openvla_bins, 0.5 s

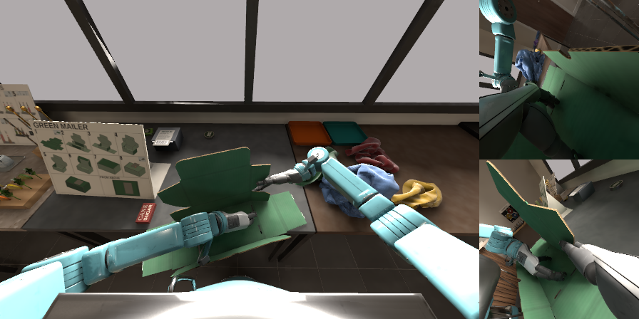R 112 145 542, -39 84 -36, -79 -11 60, 28, tips 54 101 80, 28 140 99, 3 150 107. L -11 223 586, -5 27 96, -98 15 -10, 96, tips 16 11 122, 22 -105 124, 4 -106 125. Base. Head 0 49. Camera 1453, 0 -66 -75

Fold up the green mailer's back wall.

150 119 131 108 136 133 65 127 129 127 128 128 128 129 128 129 129 127 128 128 128 128 228 128 128 128 127 128 129 128 128 128 128 128 128 128 128
